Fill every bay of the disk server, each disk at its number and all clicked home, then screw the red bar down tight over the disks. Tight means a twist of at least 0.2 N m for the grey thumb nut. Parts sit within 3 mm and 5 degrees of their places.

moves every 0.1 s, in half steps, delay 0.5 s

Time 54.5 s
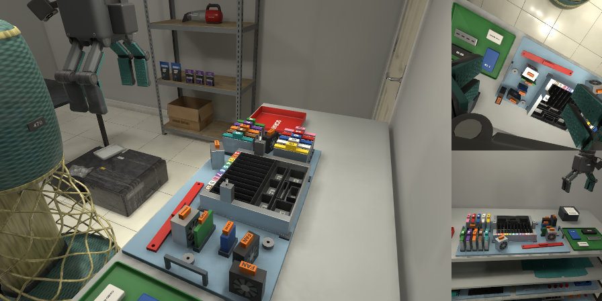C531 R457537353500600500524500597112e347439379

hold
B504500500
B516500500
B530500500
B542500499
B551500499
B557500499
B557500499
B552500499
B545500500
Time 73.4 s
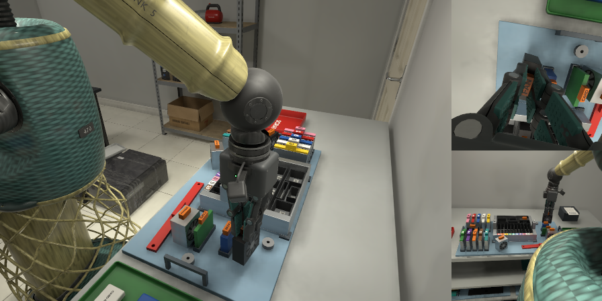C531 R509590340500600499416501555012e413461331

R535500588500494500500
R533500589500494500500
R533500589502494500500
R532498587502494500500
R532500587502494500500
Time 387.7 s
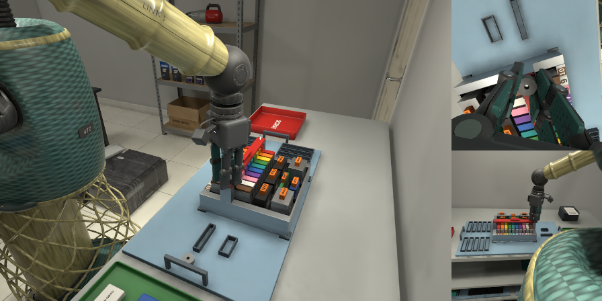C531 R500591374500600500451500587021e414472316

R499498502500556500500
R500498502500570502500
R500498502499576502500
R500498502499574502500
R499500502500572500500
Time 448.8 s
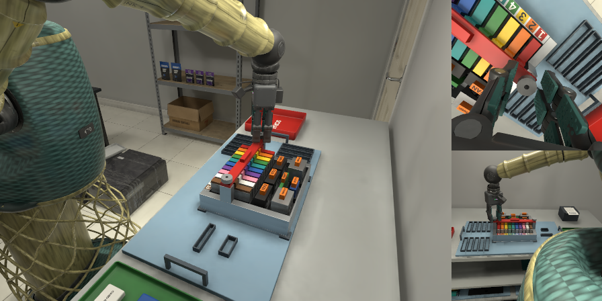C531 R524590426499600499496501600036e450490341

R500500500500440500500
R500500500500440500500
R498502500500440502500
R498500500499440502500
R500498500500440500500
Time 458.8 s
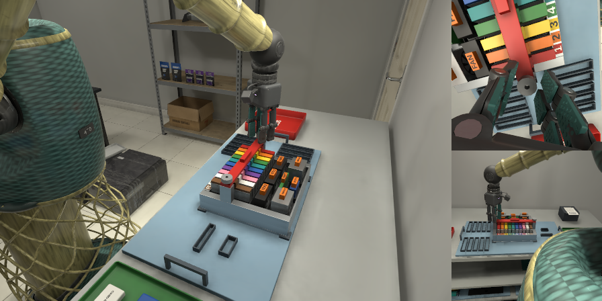C531 R524590425500600499442500581035e445478353

R500500500500440500500
R498500500500440500500
R498500500500440500500
R500500502500440500500
R500500502500440500500
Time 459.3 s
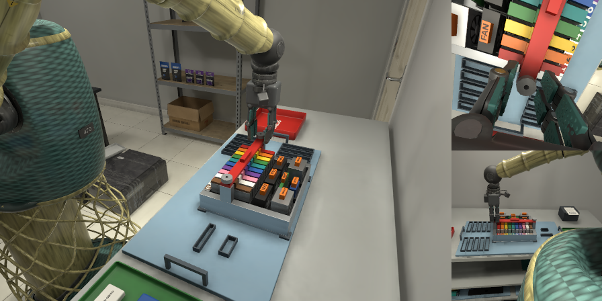C531 R524590425499600499407500536035e448485346

R500500500500440500500
R500500500500440500500
R500500500500440500500
R500500500500452502500
R500500500500476500500
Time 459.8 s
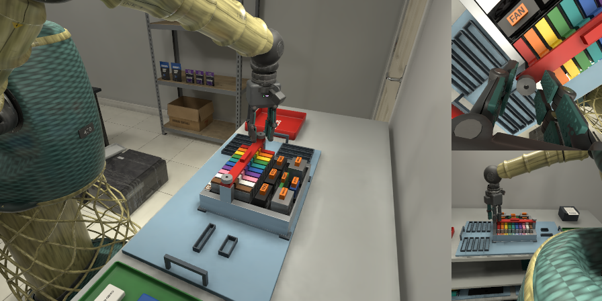C531 R524590426500600499402500479035e450490341

hold
hold
hold
hold
hold
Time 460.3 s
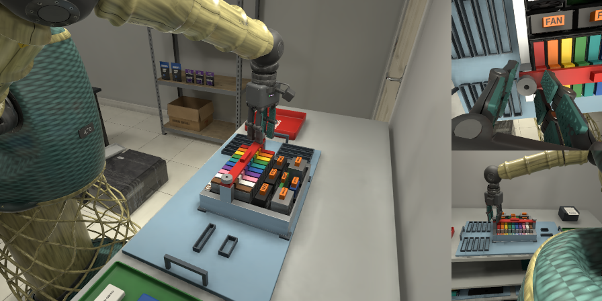C531 R524590425500600499428499431035e452496337

hold
R499500502500500500465
hold
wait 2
R500498500
hold
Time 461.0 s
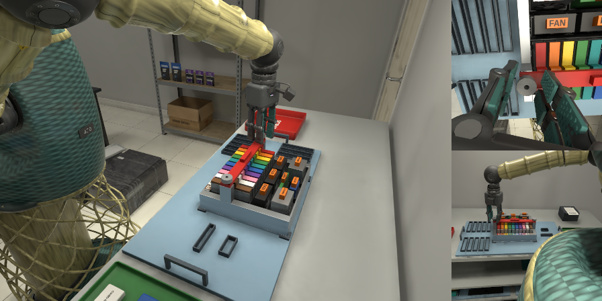C531 R524590425501600499430500429035e452496336

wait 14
R500498500498516500500
R500498502498546500500
R500498502500570500500
R500498502500578500500
R500498500498578500500
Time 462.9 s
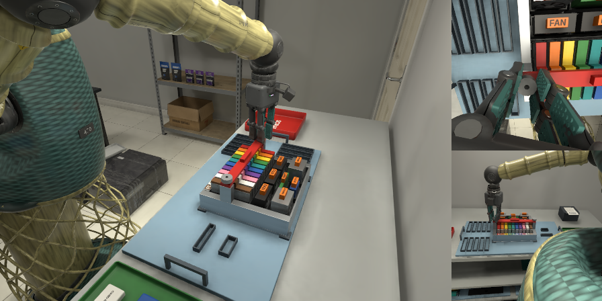C531 R524590426501600499430500429021e452496336

R498498500498576500500
R499498502498576500500
R499498502500578500500
R499498502500578500500
R498498500498578500500
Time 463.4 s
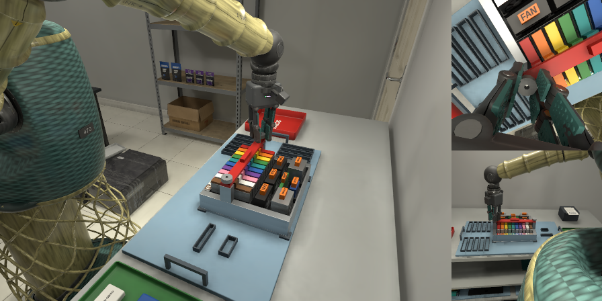C531 R524590426500600499403500475021e450489342

R500498502498578500500
R500498502498578500500
R500498502500578498500
R500498500498578499500
R500498500498578500500
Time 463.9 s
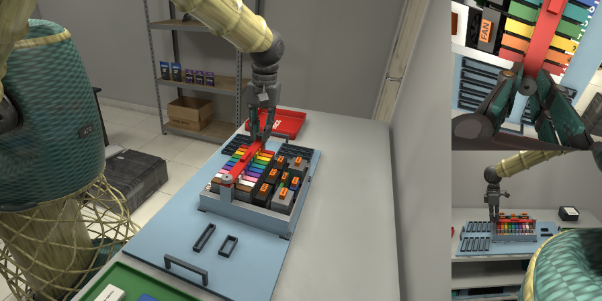C531 R524590426500600499412500547021e446479352

R500498502498576500500
R500498502498576499500
R498498500498578499500
R498498500498578499500
R498498500498578500500
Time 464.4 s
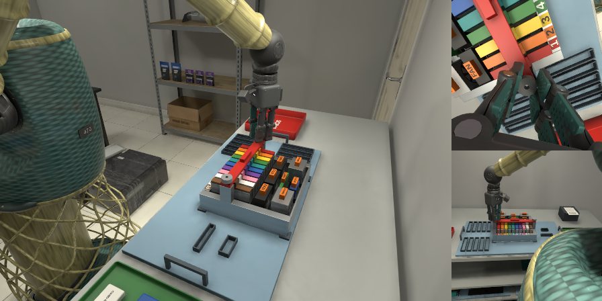C531 R524590426499600500468500595021e441470366

R500498500498578500500
R500498500498562500500
R500498500498530500500
hold
R500498500500500500500
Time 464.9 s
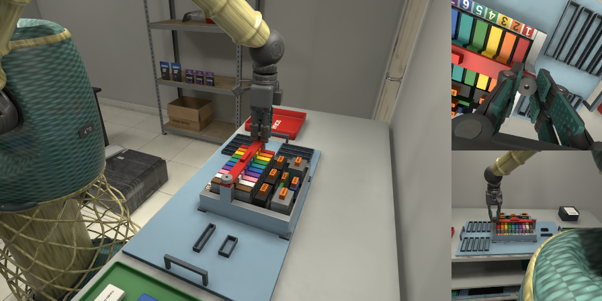C531 R524591425499600500541500591021e436463383

hold
hold
R500500500500500500515
hold
hold
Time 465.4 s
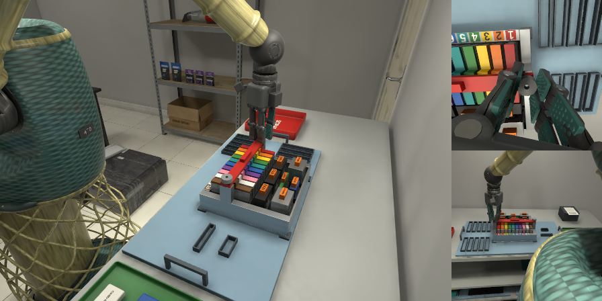C531 R524591425499600500571500571021e433461394

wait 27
Re504502483
Re513508453
Re518514432
Re520518425
Re520524425
